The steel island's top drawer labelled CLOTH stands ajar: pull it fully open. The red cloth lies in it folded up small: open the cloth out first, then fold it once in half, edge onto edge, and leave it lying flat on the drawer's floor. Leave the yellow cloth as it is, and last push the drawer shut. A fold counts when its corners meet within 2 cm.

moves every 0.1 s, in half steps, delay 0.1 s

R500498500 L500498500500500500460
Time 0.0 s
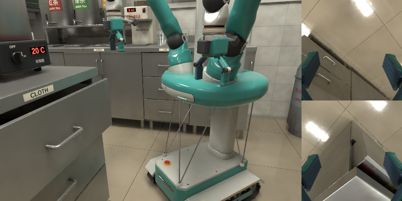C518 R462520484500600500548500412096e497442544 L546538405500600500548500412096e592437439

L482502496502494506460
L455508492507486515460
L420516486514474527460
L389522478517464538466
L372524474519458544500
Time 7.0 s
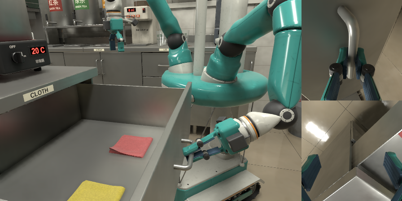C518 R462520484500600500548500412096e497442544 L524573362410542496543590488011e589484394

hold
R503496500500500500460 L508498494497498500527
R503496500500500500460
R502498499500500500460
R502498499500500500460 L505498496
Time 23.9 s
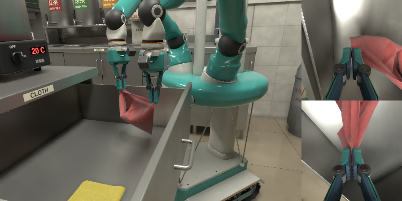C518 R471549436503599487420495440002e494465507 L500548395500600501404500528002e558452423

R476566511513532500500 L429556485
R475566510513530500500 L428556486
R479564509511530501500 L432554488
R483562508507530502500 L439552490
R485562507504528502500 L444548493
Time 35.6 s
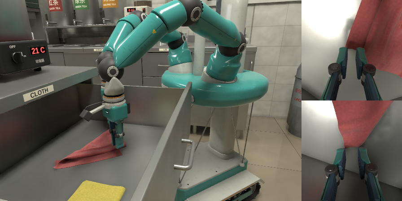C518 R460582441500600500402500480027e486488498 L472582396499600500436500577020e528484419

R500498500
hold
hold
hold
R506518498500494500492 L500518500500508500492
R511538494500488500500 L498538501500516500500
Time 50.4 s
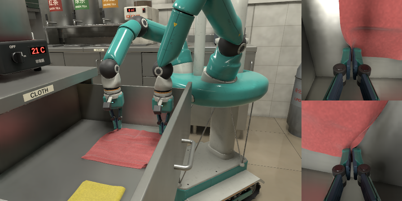C518 R464590440505600502400505503003e486494496 L510590427500600500404500528002e541466420

hold
R500496500500500500527 L500498500500500500528
hold
hold
hold
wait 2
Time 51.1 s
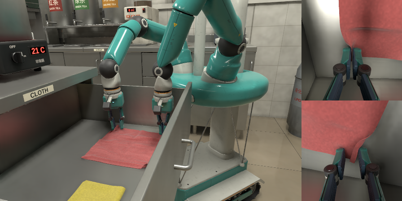C518 R464589440505600502400505503029e486494496 L510590427500600500404500529002e541466420

hold
hold
hold
hold
hold
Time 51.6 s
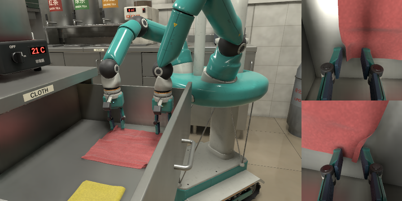C518 R464590440505600502400505503030e486494496 L510590427500600500404500528030e541466420

hold
R501490502 L503490500
R497474502 L504476499
R493460501500502503500 L507464499
R490454500498504504500 L509458498
R489456499499508506500 L513458497
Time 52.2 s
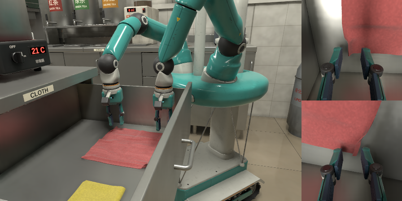C518 R463584440504600501400504504030e486491497 L511585426500600500404500528030e543463421

R486458498498510507500 L513460497
R490470497498508507500 L510470497
R494484499
R500496500 L503496500
hold
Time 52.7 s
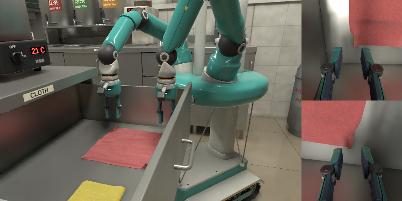C518 R461577440500600500400500510030e487486498 L513578426500600500404500528030e549457423

hold
hold
R499522506500504500506 L497520502500500500492
R497546510500508500500 L494542505
R496554511500508500500 L494548505
R498542507 L495540504
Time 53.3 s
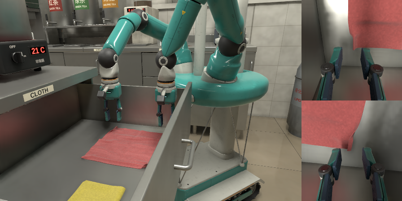C518 R461582441500600500401500513036e486488498 L513583426500600500404500528030e546461421

R501532504500502500500 L497530502
R501526502 L498524501
R500514500 L500514500
hold
hold
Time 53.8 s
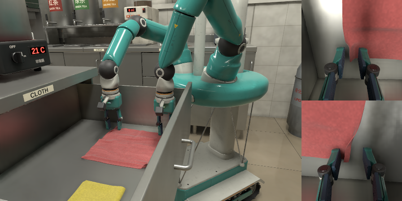C518 R460591442500600500401500515036e484493497 L512591427500600500404500529022e541467419

hold
L501500502500500500478
hold
hold
hold
hold
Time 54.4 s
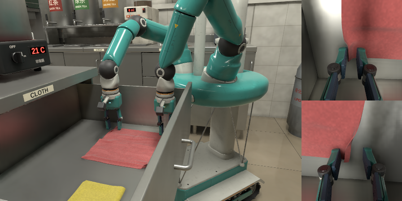C518 R460591442500600500401500515036e484493497 L512591427499600500404499528010e541467419

hold
hold
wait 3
R500498500500500500464
hold
hold
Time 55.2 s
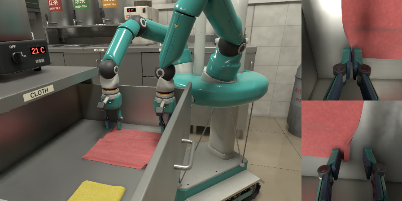C518 R460591442500600500401500515036e484493497 L512591427500600500404499528002e541467419

hold
hold
hold
hold
hold
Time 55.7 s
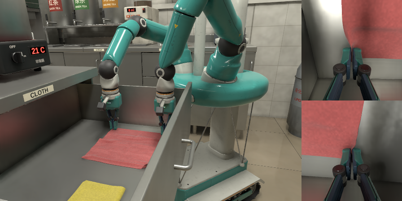C518 R460591442500600500401500515002e484494497 L512591427500600500404499528002e541467419

hold
hold
hold
hold
R503474500500498500500 L503476498
R507450499502496499500 L508450497
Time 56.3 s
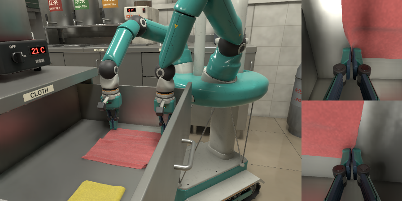C518 R460591442500600500401500515002e484494497 L512591427500600501404500528002e541467419

R510434497502494499500 L508434497
R510432497502494499500 L508432497
R506424495 L505426496
R503418495499498498500 L503418495
R502408493497498500500 L501408492
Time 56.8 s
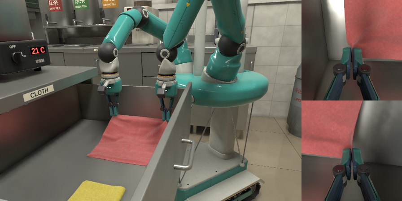C518 R462573441501600501401501511002e487484499 L513573426500600500404499528002e551455424

R499402493497498502500 L498404491
R499398493495500504500 L499400493
R500398497 L499400496
R501400502498500501500 L501400502
R502404506 L502404506499500498500
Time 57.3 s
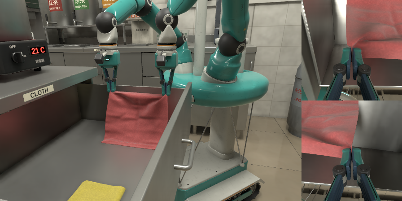C518 R462547439499600498401500510002e491472504 L513547424499600500404499528002e566443432

R505416509 L503418508
R503436510 L503436508
R501464504 L501464504
hold
hold
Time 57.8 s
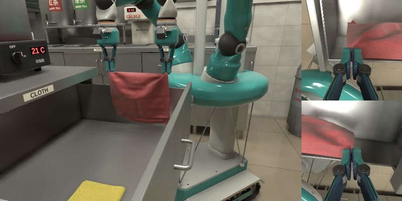C518 R462531441499600497401500510002e494465507 L513531426500600500404500528002e575438438

hold
R501498502
hold
R498516494498500501500 L499514493
R495538484496500498500 L496534482
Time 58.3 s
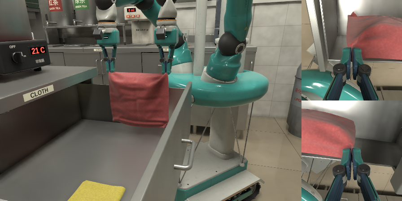C518 R462531441499600497401499510002e494465507 L513532425500600500404500528002e575438438

R492554473495500497500 L492548473
R490556467490500497500 L490550467
R487554462486500498500 L489550460
R487552454482500499500 L488552453
R484554451479500499500 L487552449
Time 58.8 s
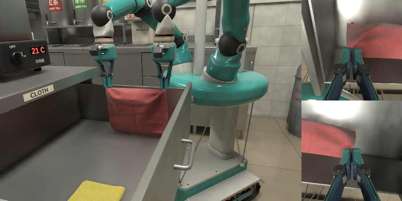C518 R460546432501599489401502510002e491473502 L511545417500600500404500528002e567443432

R486554453479500499500 L486552450
R485550456480500498500 L486550453
R489548457482500496500 L488548456
R487544462483500495500 L491546459
R488538466485500497500 L491542463
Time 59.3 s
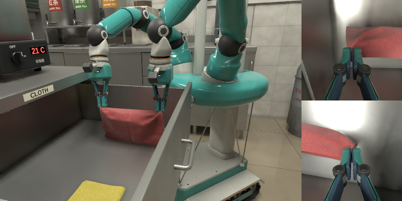C518 R456560420504596473401506509002e487485498 L507559404500600500404500528002e558452423

R493524478489500499500 L494526477
hold
hold
hold
hold
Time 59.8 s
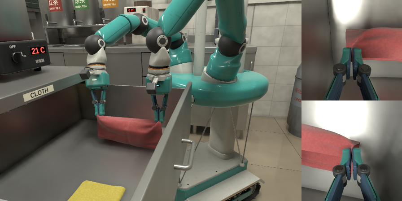C518 R454565416505594467401508509002e486492497 L506564400500600500404500528002e555457419

hold
hold
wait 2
L500496503500484500500
L498496501500466500500
L498498501500452500500
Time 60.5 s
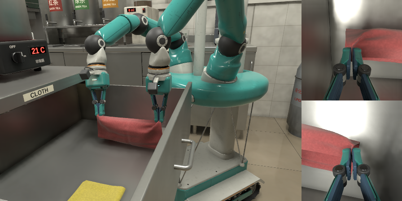C518 R454565416505594467401508509002e486492497 L506564400500600500402500521002e555456419

L498498501500448500500
L498498501500452500500
L498496501500462500500
L500498500500478500500
L501498502
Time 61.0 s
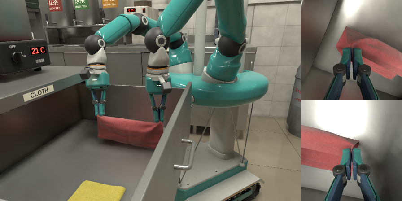C518 R455565416505594467401508509002e486491497 L505564400500600500402500481002e554457419

hold
hold
hold
R498468494495500504500 L499468493500512500500
R494436487489500509500 L495436484500526500500
R491408479484502512500 L494412477500536500500
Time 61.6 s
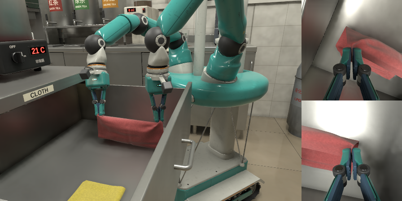C518 R454563416504594466401507509002e486490497 L505562400500600500401500483002e555456420

R489404473482502512500 L492408471500540500500
R485408461475502510500 L486410457500536500500
R482418451468502508500 L481418446500532500500
R478428441461500505500 L476428437500528500500
R477442439462500504500 L478442436500522500500
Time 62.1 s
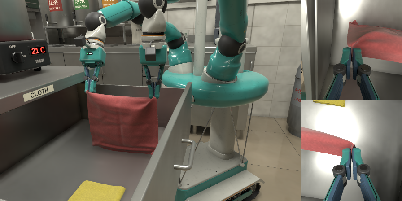C518 R451540407494585447401500510002e488480500 L502540390500600500401500515002e559452423

R482478458474500503500 L486476453499516498500
R492516481 L494516479499510498500
R502542506506500501500 L502546506
R507554522517500499500 L507556525
R512558531523500497500 L510560535
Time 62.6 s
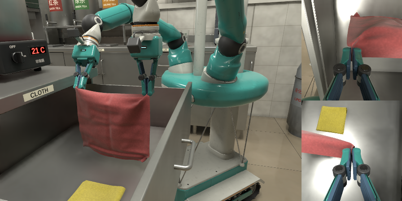C518 R447538399493575434401499510002e487484499 L498537381501600500404500528002e555457420

R513560536523500497500 L513562538
R511562537522500498500 L511564537
R511564537522500498500 L511562537
R514562540523500497500 L514562543
R516562546526500495500 L516562549
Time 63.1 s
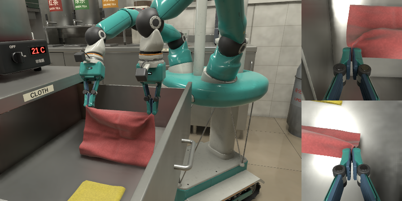C518 R450555408495587450400500510002e487487498 L501555391500600500404500528002e554457419

R517558553528500493500 L518560558
R516558556529498492500 L519558559
R515552554528498493500 L518554558
R514546550525500496500 L517546553
R516538546520500497500 L516538549
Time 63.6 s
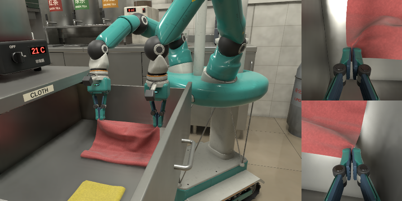C518 R454571421500596473400503509002e486492497 L505571405500600500404500528002e551459419

R516536543518500496500 L515534544
R514532543518498496500 L514534543
R512532541516498498500 L512534544
R512532541516500498500 L513532546
R514532543516500498500 L515532544
